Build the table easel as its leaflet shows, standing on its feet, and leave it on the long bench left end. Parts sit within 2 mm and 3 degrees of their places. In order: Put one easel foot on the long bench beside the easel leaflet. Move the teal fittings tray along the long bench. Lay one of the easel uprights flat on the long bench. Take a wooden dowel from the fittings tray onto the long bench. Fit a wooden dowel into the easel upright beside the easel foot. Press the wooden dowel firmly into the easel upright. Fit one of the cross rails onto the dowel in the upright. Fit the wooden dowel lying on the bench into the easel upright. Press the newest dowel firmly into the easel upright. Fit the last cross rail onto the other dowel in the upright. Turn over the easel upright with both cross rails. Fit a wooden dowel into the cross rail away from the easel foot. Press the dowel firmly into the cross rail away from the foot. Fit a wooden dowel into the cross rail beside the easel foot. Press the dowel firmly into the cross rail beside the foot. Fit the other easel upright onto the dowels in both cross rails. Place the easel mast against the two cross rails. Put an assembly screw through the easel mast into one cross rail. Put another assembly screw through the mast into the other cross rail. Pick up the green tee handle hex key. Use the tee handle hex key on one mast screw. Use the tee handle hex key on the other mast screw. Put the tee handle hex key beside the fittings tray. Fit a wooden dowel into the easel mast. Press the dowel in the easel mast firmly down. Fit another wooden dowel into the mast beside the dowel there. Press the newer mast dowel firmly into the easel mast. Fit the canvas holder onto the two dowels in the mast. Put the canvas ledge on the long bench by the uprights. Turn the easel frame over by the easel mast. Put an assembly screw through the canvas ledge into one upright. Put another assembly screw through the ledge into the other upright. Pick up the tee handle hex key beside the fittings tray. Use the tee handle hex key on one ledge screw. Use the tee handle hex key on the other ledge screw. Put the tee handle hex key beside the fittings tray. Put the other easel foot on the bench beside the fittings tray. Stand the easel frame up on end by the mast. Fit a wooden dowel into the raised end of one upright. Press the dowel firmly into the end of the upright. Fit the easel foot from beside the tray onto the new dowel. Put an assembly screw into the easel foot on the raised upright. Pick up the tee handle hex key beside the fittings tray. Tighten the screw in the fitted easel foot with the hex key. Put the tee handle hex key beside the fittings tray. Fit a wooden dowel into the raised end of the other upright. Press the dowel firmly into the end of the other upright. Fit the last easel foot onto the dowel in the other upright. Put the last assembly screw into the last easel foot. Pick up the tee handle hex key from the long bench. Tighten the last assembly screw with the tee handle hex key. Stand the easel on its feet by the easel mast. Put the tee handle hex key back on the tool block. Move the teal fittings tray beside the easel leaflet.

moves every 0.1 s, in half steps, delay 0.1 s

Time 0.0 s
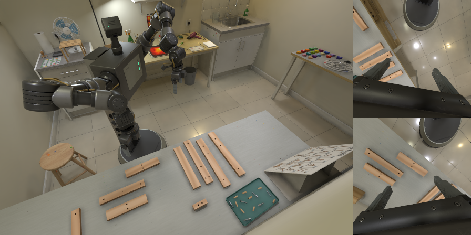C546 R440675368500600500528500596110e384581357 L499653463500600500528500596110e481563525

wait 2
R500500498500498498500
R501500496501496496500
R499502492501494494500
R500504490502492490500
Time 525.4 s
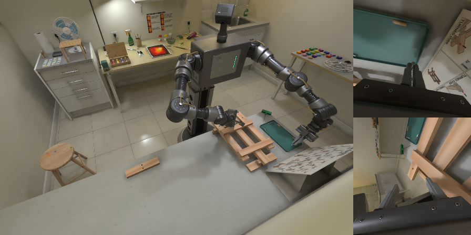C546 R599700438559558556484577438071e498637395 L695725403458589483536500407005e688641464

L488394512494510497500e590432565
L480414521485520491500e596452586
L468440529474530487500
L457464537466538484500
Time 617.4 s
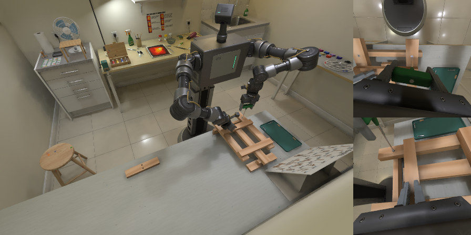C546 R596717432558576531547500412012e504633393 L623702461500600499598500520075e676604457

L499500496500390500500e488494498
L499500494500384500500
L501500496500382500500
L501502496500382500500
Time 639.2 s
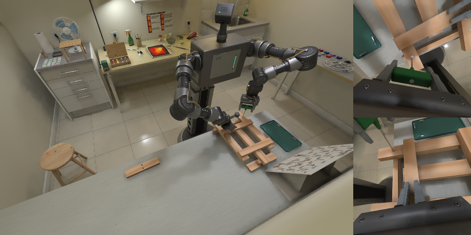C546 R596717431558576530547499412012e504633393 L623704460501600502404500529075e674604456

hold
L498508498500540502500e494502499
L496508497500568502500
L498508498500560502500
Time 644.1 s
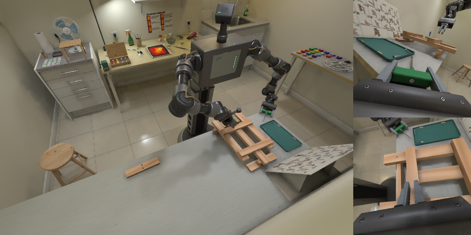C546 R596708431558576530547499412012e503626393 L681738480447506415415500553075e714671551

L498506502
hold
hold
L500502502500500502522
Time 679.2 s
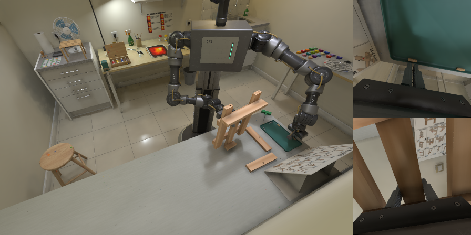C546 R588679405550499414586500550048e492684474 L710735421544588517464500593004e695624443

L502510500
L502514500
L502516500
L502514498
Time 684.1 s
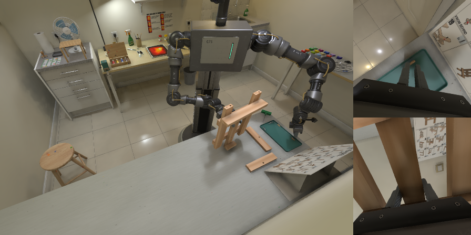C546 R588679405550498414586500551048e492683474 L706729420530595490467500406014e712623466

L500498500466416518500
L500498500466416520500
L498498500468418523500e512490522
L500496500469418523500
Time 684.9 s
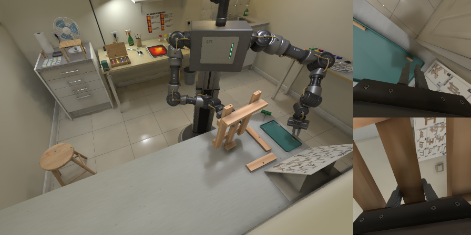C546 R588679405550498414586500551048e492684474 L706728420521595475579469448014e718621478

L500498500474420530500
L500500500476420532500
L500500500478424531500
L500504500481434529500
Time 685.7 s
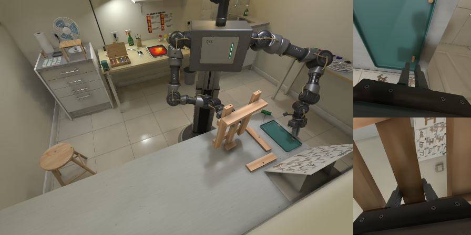C546 R588679405550498414586500550048e492684474 L706733420514593465594499535014e718623483

hold
hold
L500500500
hold
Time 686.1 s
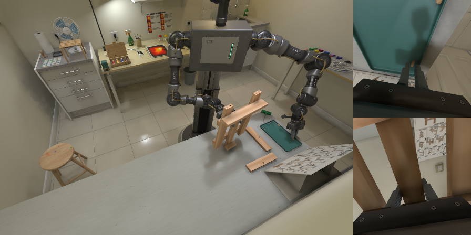C546 R588679405550498414586500550048e492684474 L706736420514593465593499537014e718624482

hold
L500506500
L502510502500500502500
L502516502
L502516502
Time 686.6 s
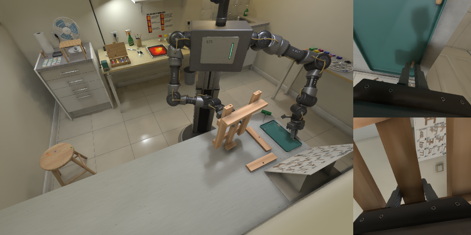C546 R588679405550498414586500550048e492684474 L706737421514593465593500536014e718625482

L498516500e495506491
L498518500
hold
R500512498504502503500
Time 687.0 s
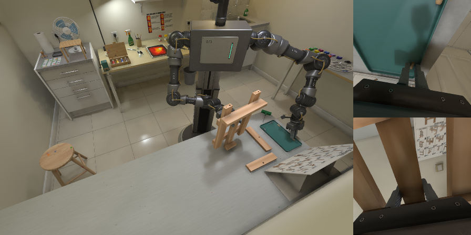C546 R588679405551498414586500551048e492684474 L706739421514593465593500536014e717626481

hold
R498510502
hold
hold
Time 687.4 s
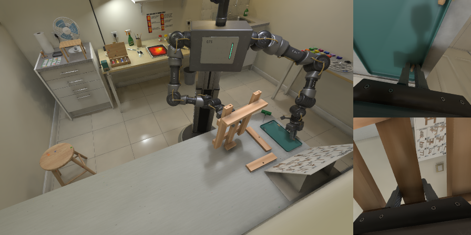C546 R588679405550498414586500550048e492684474 L707740421514593465593500536014e717626481

L500502498500500500486
hold
hold
hold
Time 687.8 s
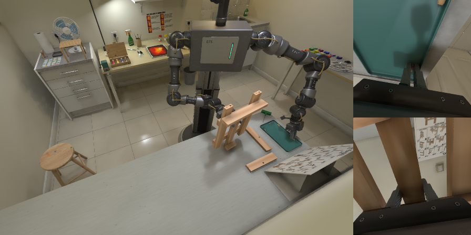C546 R588679405550498413587500550048e492684474 L707740421514593465593500536006e717626481

L500494500
L498482498
L496464497500504500500
L492446499502512498500
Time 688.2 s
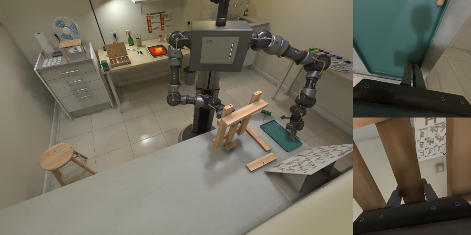C546 R588679405550499413587500550048e492684474 L707738421514593465593500536006e717625481

L482436501507532497500
L465436500513556494500
L453440500515574495500
L447442499513582494500
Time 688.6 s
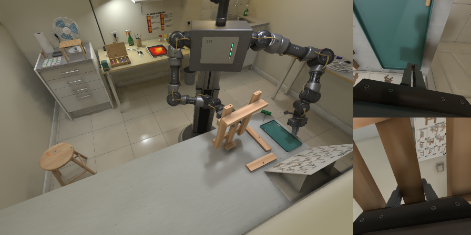C546 R588679405550499413587500550048e492684474 L703727421509594467599497516006e720618484

L445442500511586496500
L441442500507586497500
L441442500504588499500
L445442502502588498500
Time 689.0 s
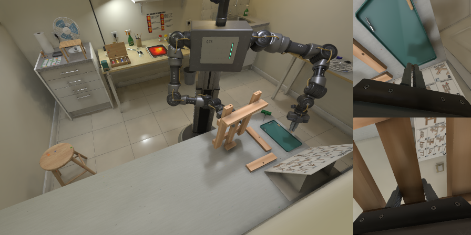C546 R588679405550499413587500550048e492684474 L692715421494596473591494459006e721613485

L445444500498586500500
L443444498495586503500
L441442498493588505500
L443440502489588506500
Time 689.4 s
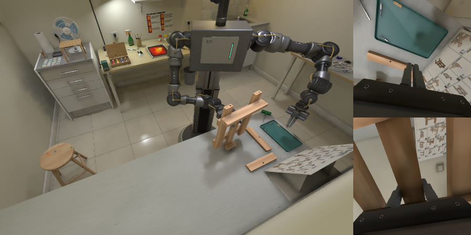C546 R588679405550499413587500550048e492684474 L680702422478596481546493411006e721610483

L444440504486586508500
L446440505484584509500e498486487
L445440502480584511500
L445438500478584512500
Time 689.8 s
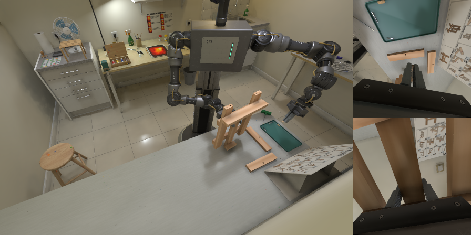C546 R588679405550499413587500550048e492683474 L669690422464592488489483402006e721607482

L445440502475582514500
L445440502473580515500
L444440504471580517500
L445438500466578518500
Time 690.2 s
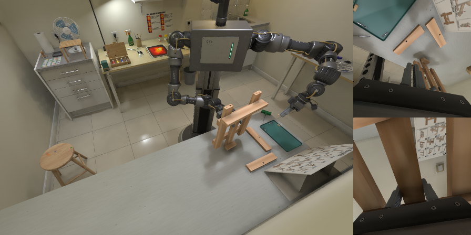C546 R588679405550498413587500550048e492684474 L658678423451587496442464427006e720606478

L447438501464576520500
L445438500461576524500
L445438502461574526500
L447438503459570527500
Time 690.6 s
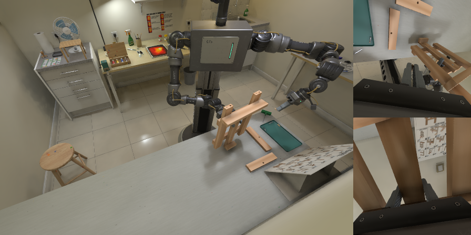C546 R588679405550499413587500550048e492684474 L648667423441580503423444470006e719606475

L447438503455570526500e492492478
L447436501452568528500e490490478
L445436500452566532500
L445436500449562534500
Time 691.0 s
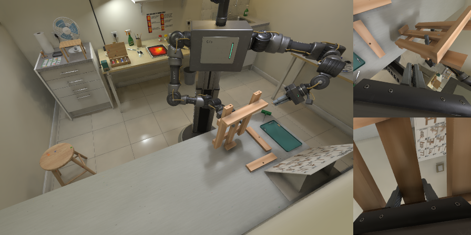C546 R588679405550499413587500550048e492684474 L638654424431571511433430526006e717605471

L445436500447560535500
L445436502445558535500
L445436502445556537500
L447436503442552538500
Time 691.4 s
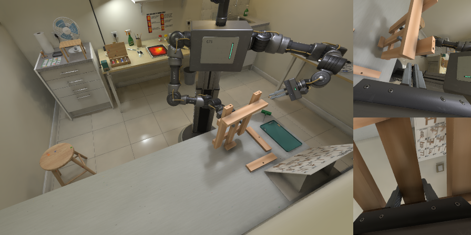C546 R588679405550499413587500550048e492684474 L625640424421558520475441577006e714604464

L449436501442548540500
L451436503442546542500
L455446502446540539500
L461462501453532534500
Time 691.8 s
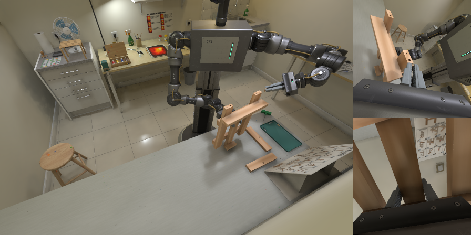C546 R588679405550499413587500550048e492684474 L616629425415547526513470595006e712605461

L471486501467522525500
L484510501481514515500
L494524499491506506500
L498524498
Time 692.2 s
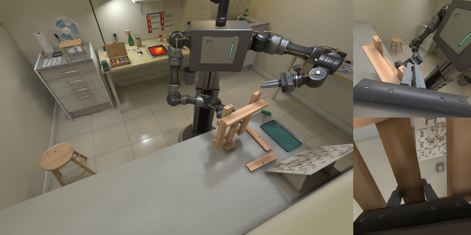C546 R588679405550499413587500550048e492684474 L610625425413538530532498595006e711607458

L500516500
L500508500500500500500
hold
hold
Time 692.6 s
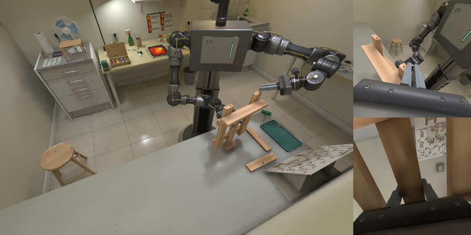C546 R588679405550499413587500550048e492684474 L610628425413538530533500594006e711608458

hold
L498502498
L499504496500500502500
L501506494
L501508496
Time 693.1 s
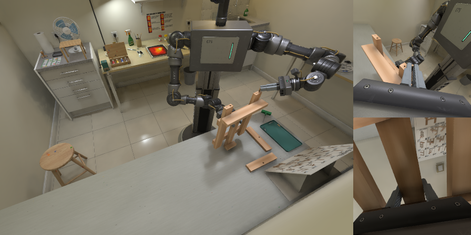C546 R588679405550499413587500550048e492684474 L610629424412537530533500594006e710608458

L500512498
L500516500
L500514500
L500516500
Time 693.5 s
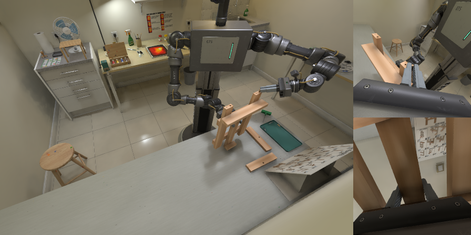C546 R588679405550498413587500550048e492684474 L610631424412536530533501594006e710609458

L500514498
hold
L498504498
L498500498
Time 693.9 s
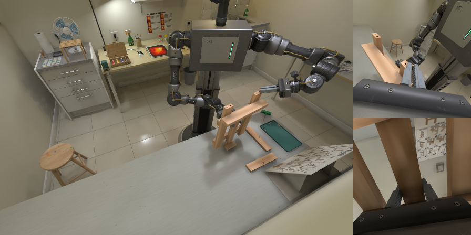C546 R588679405550498413587500550048e492684474 L610631424412536531533501594006e710610458

hold
hold
hold
L500500500500500500514
L498500498500500500508
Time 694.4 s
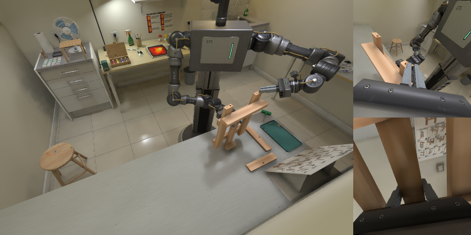C546 R588679405550499413587500550048e492684474 L610631424412537530533501594006e710610458

hold
hold
L500496500
L500488500
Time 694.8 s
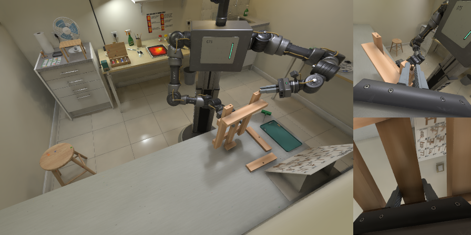C546 R588679405550499413587500550048e492684474 L610631424412537530533501594014e710610458

L498480500502500502500
L494474497501500504500e500490502
L489480494503500509500
L485494491506500513500
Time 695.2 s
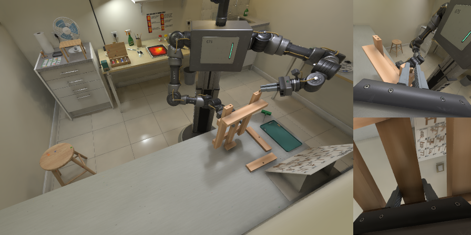C546 R588679405550499413587500550048e492683474 L610627424411535531533501594014e710608458

L485510491505500515500
L491518492
L496522497501500504500
L498530500
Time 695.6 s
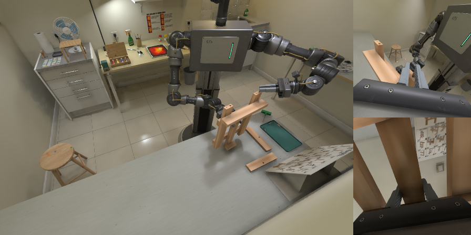C546 R588679405550499413587500550048e492683474 L608628422409527532533501594014e710611457

L496532497
L497532493
L497530493
L495528493
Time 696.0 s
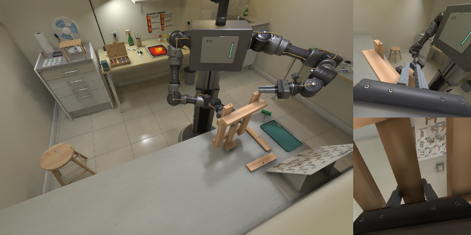C546 R588679405549498413587500549048e492683475 L608629423409525532534502594015e709612457

L495518493
L493500493
L493488493
L496478497
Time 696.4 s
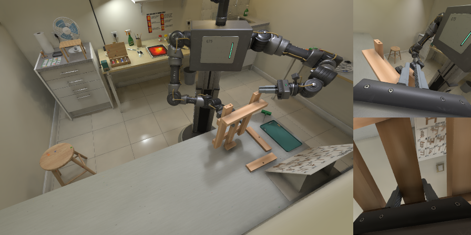C546 R588679405549498413587500549048e492684474 L607629422409525532533500594014e709612457

L500478500
hold
L500496500
hold
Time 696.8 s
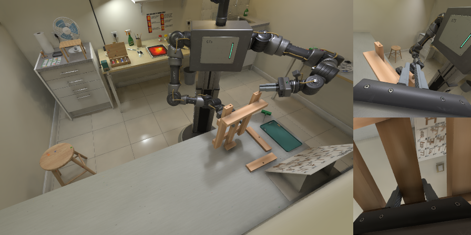C546 R588679405550498413587500550048e492684474 L607626422409527532533501594014e709611457

hold
hold
hold
L505478497503494496540
